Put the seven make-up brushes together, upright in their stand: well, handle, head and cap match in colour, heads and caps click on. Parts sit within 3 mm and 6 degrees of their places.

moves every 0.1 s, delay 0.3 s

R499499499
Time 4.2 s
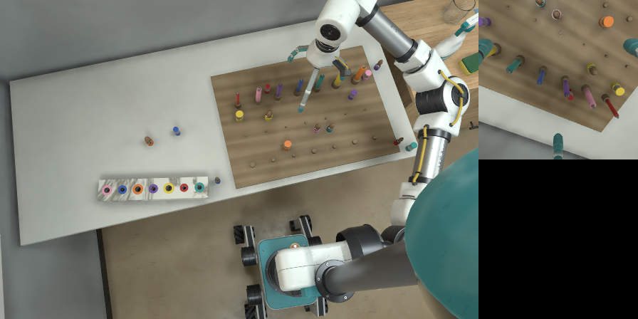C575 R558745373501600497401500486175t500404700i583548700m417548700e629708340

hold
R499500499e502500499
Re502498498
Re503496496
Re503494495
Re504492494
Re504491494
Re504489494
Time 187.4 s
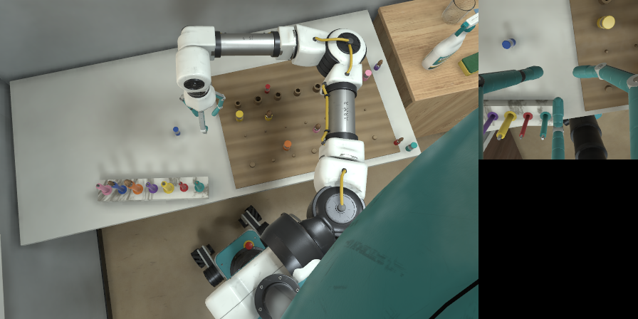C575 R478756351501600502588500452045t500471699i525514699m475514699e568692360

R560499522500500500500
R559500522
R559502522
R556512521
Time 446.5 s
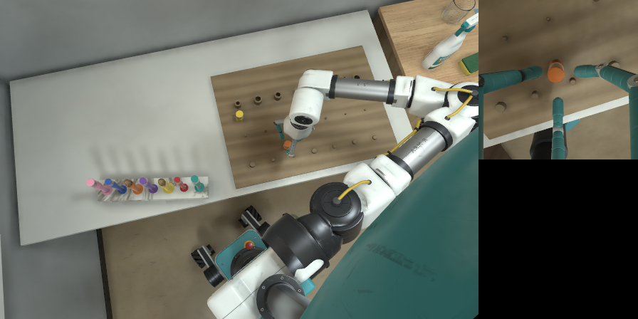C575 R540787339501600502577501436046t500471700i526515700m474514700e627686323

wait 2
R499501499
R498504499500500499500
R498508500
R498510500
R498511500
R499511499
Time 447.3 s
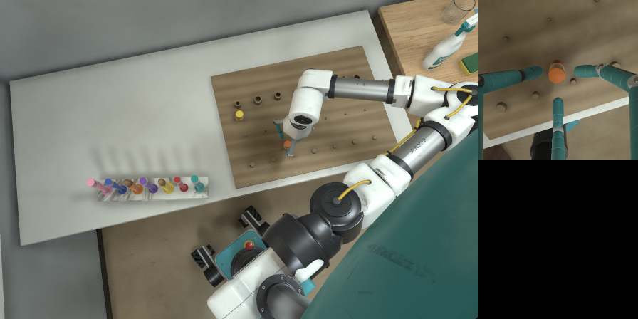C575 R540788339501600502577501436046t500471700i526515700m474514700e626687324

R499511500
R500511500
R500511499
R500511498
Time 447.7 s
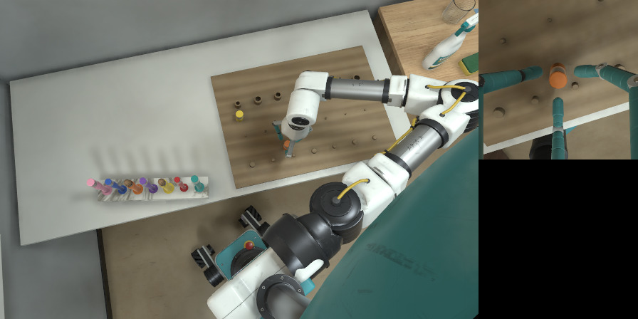C575 R540792340502600502577500436046t500471700i526515700m474514700e625688326

R500511498
R500511499
R500509498
R499507498
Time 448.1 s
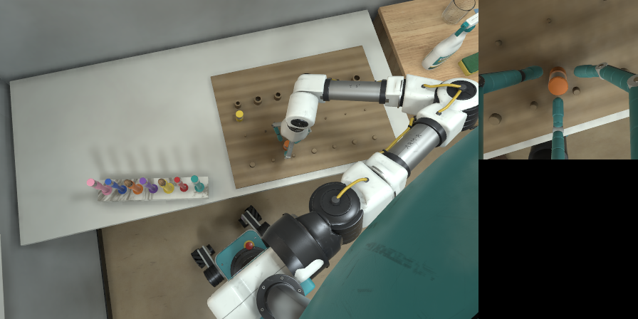C575 R540796340502600502577500437046t500471700i526515700m474514700e624689327

hold
hold
hold
R500499498
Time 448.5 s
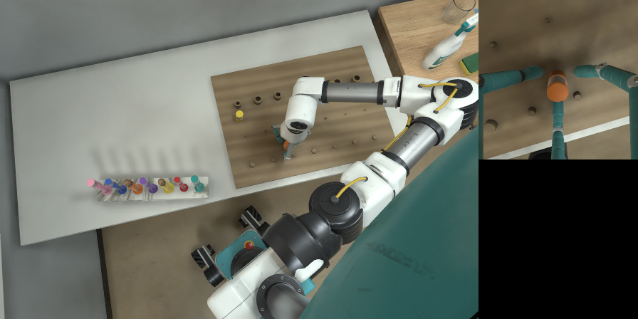C575 R540800340502600502577500436046t500471700i526515700m474514700e623690328

hold
Rt500503500i497498500m503498500
Rt500505500i495497500m505497500
Rt500505500m505497500
Rt500505500i495497500m505497500
Rt500505500i495497500m505497500
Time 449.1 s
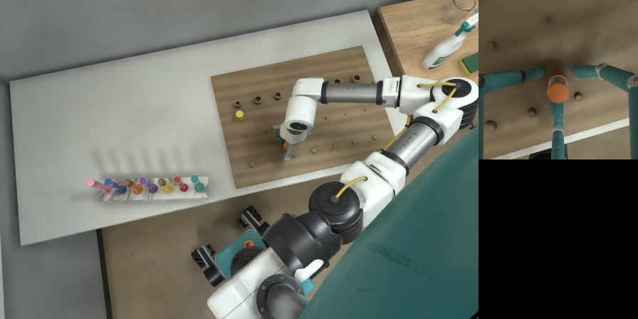C575 R540800340501600502577500436040t500473700i523514700m477513700e623690328

Rt500505500i495497500m505497500
Rt500505500i495497500m505497500
Rt500505500i495497500m505497500
Rt500505500i495497500m505497500
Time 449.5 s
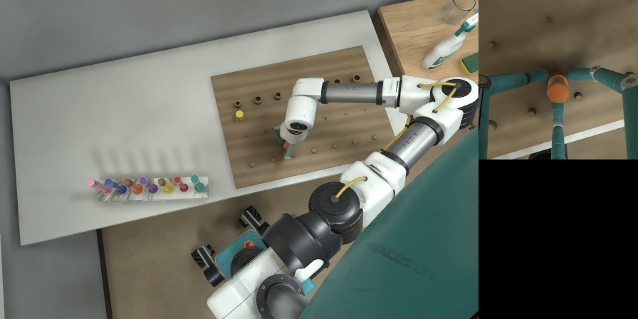C575 R540800340502600502577500436026t500480700i517510700m483509700e623690328

Rt500503499i496498498m504498498
Rt500507497i491495496m509495496
Rt500511496i486492494m514492494
Rt500511496i485491494m515492494
hold
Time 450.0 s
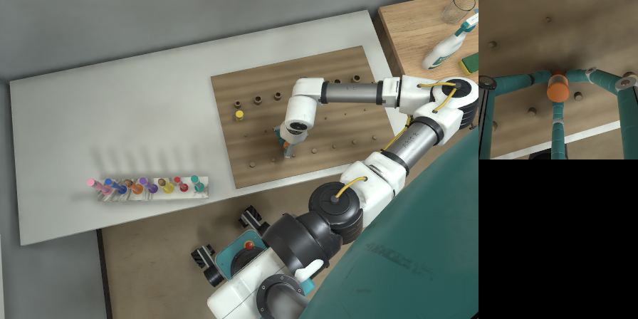C575 R540800340502600502577500436021t500483700i515509700m486508700e623690328

hold
R499497499t500509497
R499495499i486491495m514493495
R499491499
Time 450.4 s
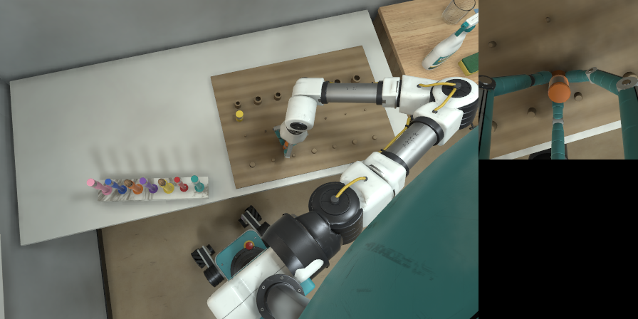C575 R540800340502600502577500436018t500485699i514509699m487507699e623690328

R500488499
R500484500
R499481500
R499479499
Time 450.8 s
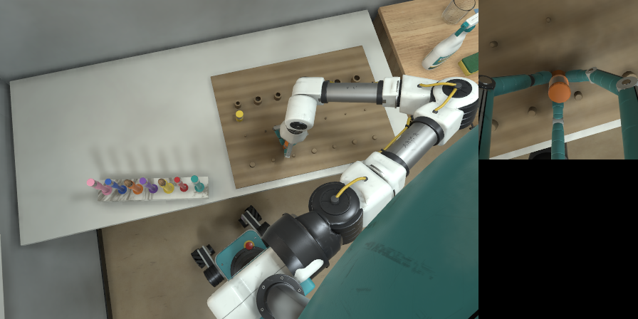C575 R540799340502600502577500436019t500484699i514508699m487507699e623689328

R499478498
R497471497
R490465496
R475462495
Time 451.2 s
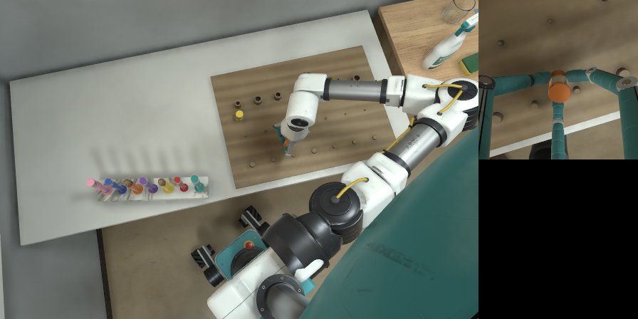C575 R540793340501600502577500436019t500484699i514508699m487507699e625688326

R460465492
R446473490
R439480488
R438483488500499500500i485491494m514494495
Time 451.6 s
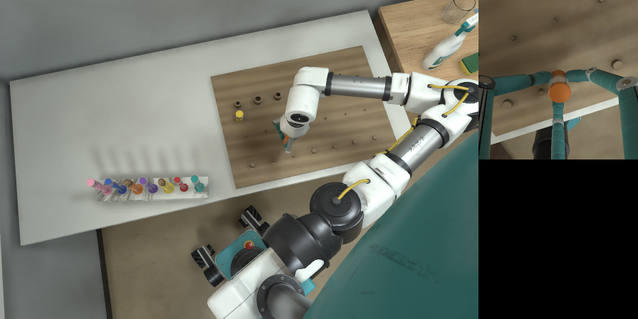C575 R535781339501600502577501436019t500484699i514508699m487507699e622689329

R438483487500498500500e438513541
R439483488500497500500
R438483488500496500500
R437484488
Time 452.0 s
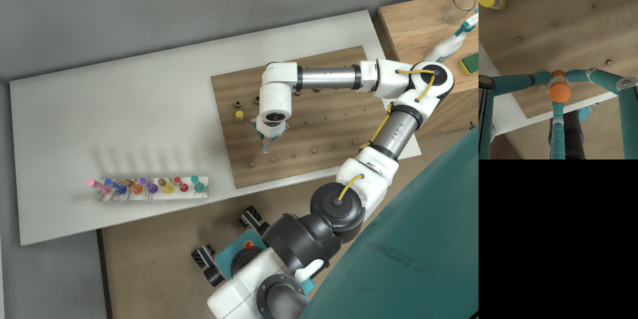C575 R515774336501600502578500437018t500485699i514508699m487507699e602695346

R436483487501497501500
R436484486501497501500e430501517
R436485486501496501500
R436486486500496501500
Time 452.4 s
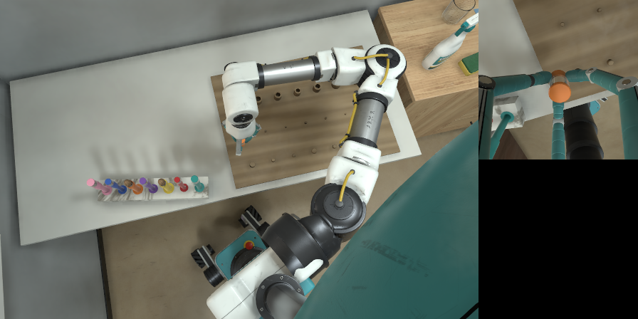C575 R493769333502600502580500440018t500485699i514508699m487508699e577698357

R435486487500497501500
R435485488500497501500
R434484488500497500500
R435484488500497500500
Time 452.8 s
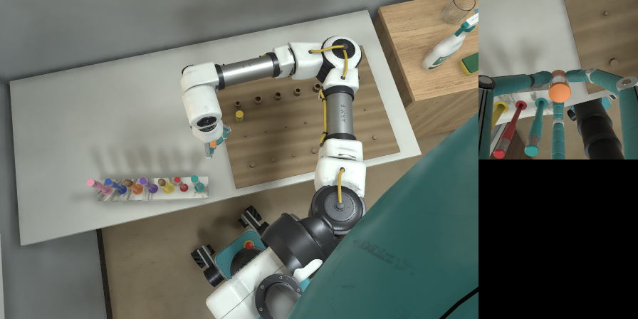C575 R471764330501600502582500443018t500485699i514508699m487508699e552698362

R435484488501497501500
R436483488501497501500
R438483486501496501500
R440485482
